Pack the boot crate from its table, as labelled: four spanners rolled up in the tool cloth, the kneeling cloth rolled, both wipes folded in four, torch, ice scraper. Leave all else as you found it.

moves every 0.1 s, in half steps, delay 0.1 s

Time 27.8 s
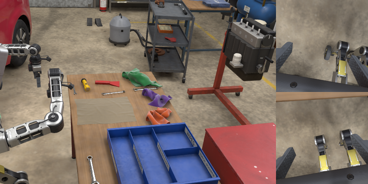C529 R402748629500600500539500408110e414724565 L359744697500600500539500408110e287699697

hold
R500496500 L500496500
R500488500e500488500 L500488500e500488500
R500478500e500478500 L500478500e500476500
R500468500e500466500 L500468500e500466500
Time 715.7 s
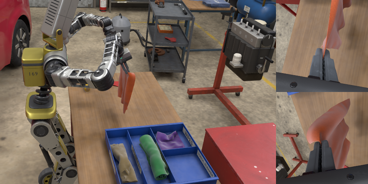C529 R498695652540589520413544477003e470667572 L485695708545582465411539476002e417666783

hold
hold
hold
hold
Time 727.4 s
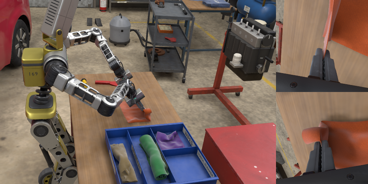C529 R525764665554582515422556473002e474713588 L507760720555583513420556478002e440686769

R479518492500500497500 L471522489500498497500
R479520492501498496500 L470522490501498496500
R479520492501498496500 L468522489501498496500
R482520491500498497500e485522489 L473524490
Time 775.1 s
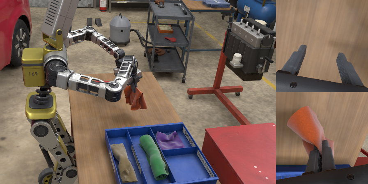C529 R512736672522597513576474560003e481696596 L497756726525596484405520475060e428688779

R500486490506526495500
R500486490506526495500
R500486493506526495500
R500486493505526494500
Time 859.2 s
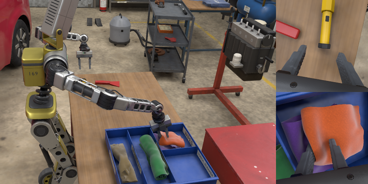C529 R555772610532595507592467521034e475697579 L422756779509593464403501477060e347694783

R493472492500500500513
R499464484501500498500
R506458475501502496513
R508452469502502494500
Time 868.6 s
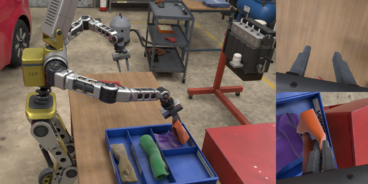C529 R573746612553584512582445518004e477689581 L493729725525595481405520478044e423669780

R492456497499500504500
R490456497498500506500
R488458496497500508500e502472501
R484462495497500510500e499470502
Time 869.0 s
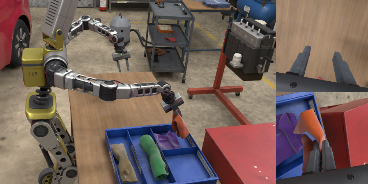C529 R572736612552585512583447518004e477685580 L493729725525595481405520478044e423669780

R472474491498500516500
R459488488495500524500
R455492484493500527500
R455494484493500527500
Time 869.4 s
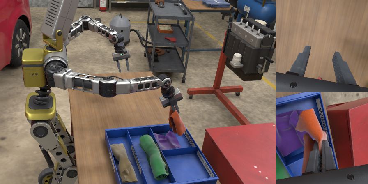C529 R566730610541591509588458519004e476680579 L493729725525595481405521478044e423670780

R455492480493500527500
R460490480494500525500
R474494488497500518500
hold
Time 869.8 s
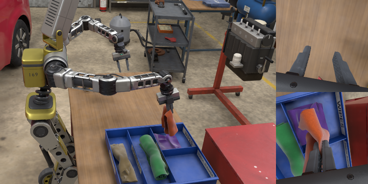C529 R557729606523597505595476521004e476678580 L493729725525595481405520478044e423670780

hold
R499500502
hold
hold
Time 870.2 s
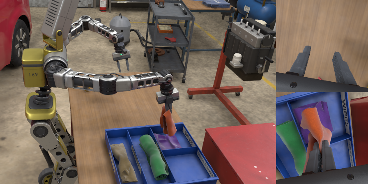C529 R556728606520598505596479521004e476678580 L493729725525595481405520478044e423670780

hold
R484500518499500502500
R469500539499500504500
R461498550498500506500
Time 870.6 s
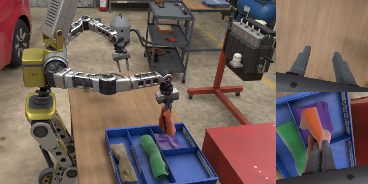C529 R555728607520598505596480521004e476678580 L493729725525595481405520478044e423670780

R459496552498500506500
R462496552498498506500e502484507
R463496550500498507500
R463498550500500507500
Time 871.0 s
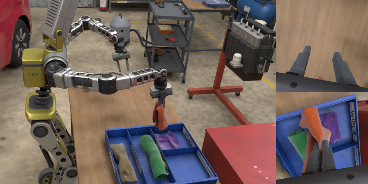C529 R547728618516599503596484522004e476676579 L493729725525595481405520478044e423670780

R463500550500500507500
R463498550498500506500
R463498550498500506500
R465500551502500507500
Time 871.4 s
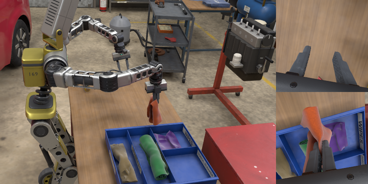C529 R539728629512599502597488522004e477675582 L493729725525595481405520478044e423669780

R467502552506500509500
R467504552507498508500
R467502552507498508500e505496516
R465502554507500508500
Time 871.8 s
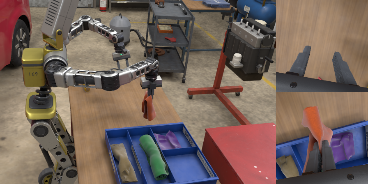C529 R532728640507600505597492522004e478675585 L493729725525595481405520478044e423669780

R465504554505500506500
R465504554507500508500
R464502553508500506500
R464502553508500506500
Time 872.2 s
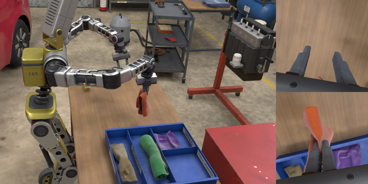C529 R525728652502600510598496522004e479675589 L493729725525595481405520478044e423669780

R463502554507498508500
R464502553507498508500e505496524
R467502548505500506500e505498524
R480500530e502500514
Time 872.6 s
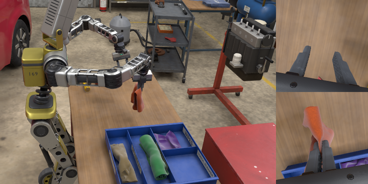C529 R517729663497599515597499522004e481676593 L493729725525595481405520478044e423669780

R492502511
R500500500502500501500
hold
hold
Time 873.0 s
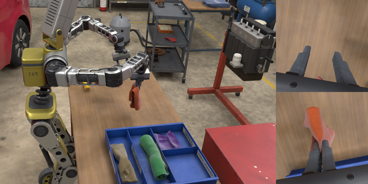C529 R514729667496599517598500522004e481676595 L493729725525595481405520478044e423669780

hold
hold
L512494474492500501500
L522490447482502504500
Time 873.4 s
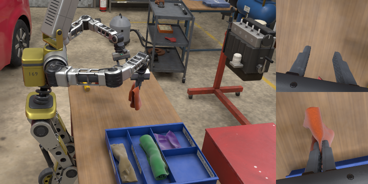C529 R515729667496598517598500522004e481676595 L493729725525595481405520478044e423669780

L526488435480502507500
L525488436480502507500
L522486437479502505500
L521488438479502505500
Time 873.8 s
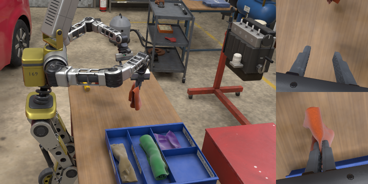C529 R515729667496598517598500522004e481676595 L498727713520593468403513477044e430671775

L522488437478502506500e532508474
L525486436478502506500
L523486438478502506500
L521488444481500506500
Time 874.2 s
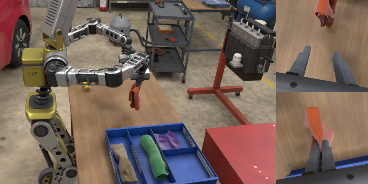C529 R515729667496598517598500522004e481676595 L503724699515587454403505477044e437673770

L513494465488500503500
hold
hold
L499498502
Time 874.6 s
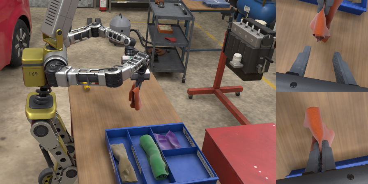C529 R515729667496598517598500522004e481676595 L505723691512583446403500478044e441676766

hold
hold
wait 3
L508502489500500500504
L519504477503500500508
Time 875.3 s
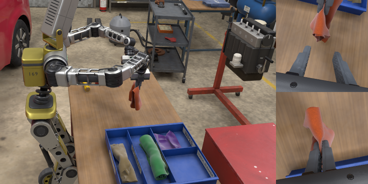C529 R515729667496598517598500522004e481676595 L505722692513583445403500477044e441676766

L524506471
L522504474503500500500
L515510476e515494476
L511518475e513498479
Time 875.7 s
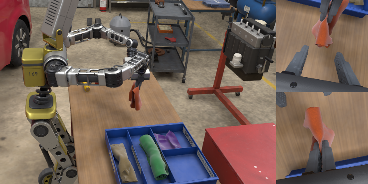C529 R515729667496598517598500522004e481676595 L509723686513584447403500478052e446676760

L509522474
L509524474500500500503
L508524476
L507522478500500500497
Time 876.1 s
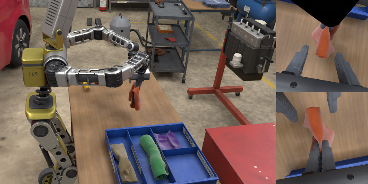C529 R515729667496598517598500522004e481676595 L511727681513584447403501478053e449677756

L503514485
hold
hold
hold
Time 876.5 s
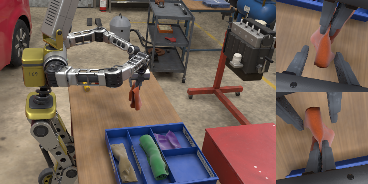C529 R515729667496598517598500522004e481676595 L512731678513584447403501478050e450679753

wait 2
L500498500500500500493
hold
L500498500500500500493
hold
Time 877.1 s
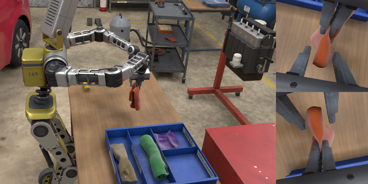C529 R515729667496598517598500522004e481676595 L512730678513584447403501478043e450679753

L500500500500500500493
hold
L500500500500500500493
hold
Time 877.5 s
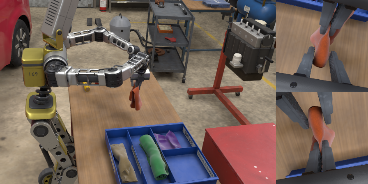C529 R515729667496598517598500522004e481676595 L512730678513584447403501478030e450679753

hold
L500500500500500500493
hold
L500500500500500500494
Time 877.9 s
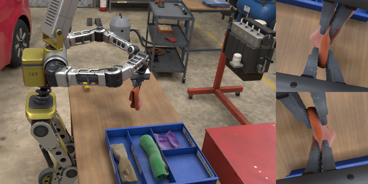C529 R515729667496598517598500522004e481676595 L512730678513584447403501478016e450679753

hold
hold
hold
L500500500500500500497
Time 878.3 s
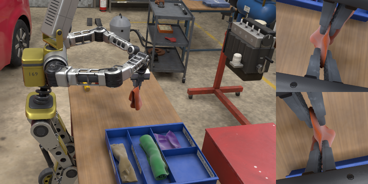C529 R515729667496598517598500522004e481676595 L512730678513584447403501478009e450679753

hold
L500500500500500500497
hold
hold
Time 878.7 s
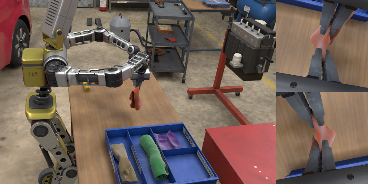C529 R515729667496598517598501522004e481676595 L512730678513584447403501478005e450679753

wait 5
R500500500500500500509
R500502500
R500502500501500498509
hold
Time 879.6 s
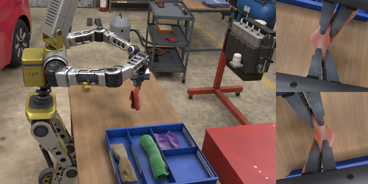C529 R515729667496598517598500522005e481676595 L512730678513584447403501478005e450679753

hold
hold
R501500496
R501500488
R503502485502500501500
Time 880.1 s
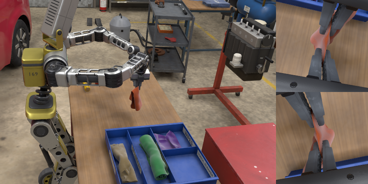C529 R515729667496598517598500522005e481676594 L512730678513584447403501478005e450679753

R503502485
R505500484502500501500
R506500482502502501509
R505500479
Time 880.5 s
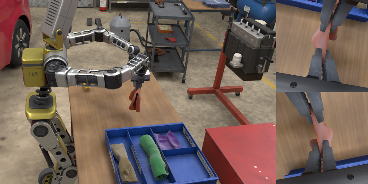C529 R515729664496598519597500522005e480677592 L512730677512584447402501478005e450679753

R505500479500500500500
R505502479501500498500
R504502481
R504502481502500501500
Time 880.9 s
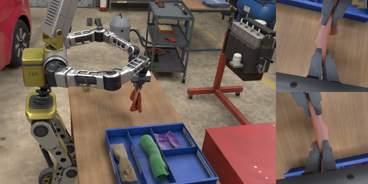C529 R516730661496598520598500522005e480677589 L512730677512584447402501478005e450679753

R506502482502500501500
R507502480
R504502481
R504502481502500501500
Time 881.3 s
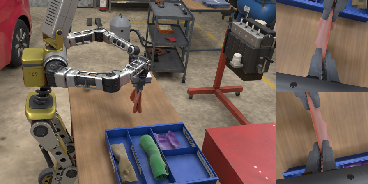C529 R516730658495597522598500522005e479678586 L512730677512584447402501478005e450679753

R505502479
R505502479502502501500
R504502481
R503502485500500500500
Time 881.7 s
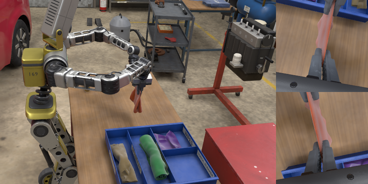C529 R517730655495597523598500522005e478679583 L512730677512584447402501478005e450679753

hold
hold
hold
hold
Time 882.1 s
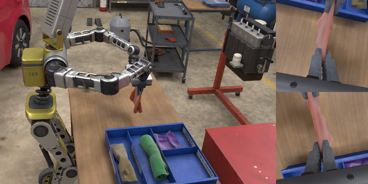C529 R517730654495597524597500523006e477679583 L512730677512584447402501478005e450679753

hold
hold
R504500495500502500492 L501502508502500501500
R505502496 L502502507503498502500
L502500504503498502500
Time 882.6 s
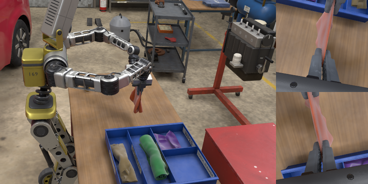C529 R517730654495597524597500522004e477679583 L512730677512584447402500478005e450679752

L501500506504498501500
L501498506504500501500
L501498506504500501500
hold
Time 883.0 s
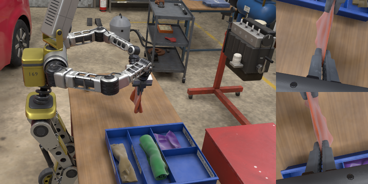C529 R517731654495597524598500522004e478679583 L512730677512585449403500478005e451678751

hold
hold
hold
R504486498502500494500 L502486504505500496500
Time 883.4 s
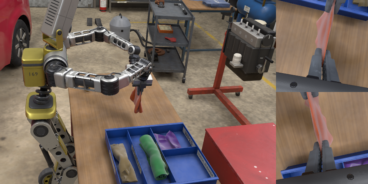C529 R517731654495597524598500522004e478679583 L512730677511586450403500478005e451678751

R504470498505500489500e492482484 L503472502510498490500
R504460498505502486500 L504462501512498487500
R504464498504502488500 L504464501511500488500
R506476499502500491500 L503478502506500492500
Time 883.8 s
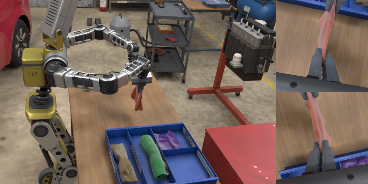C529 R518726654501596527597493522004e476677580 L513725677517587455403507477005e451673750

L502492501
hold
hold
hold
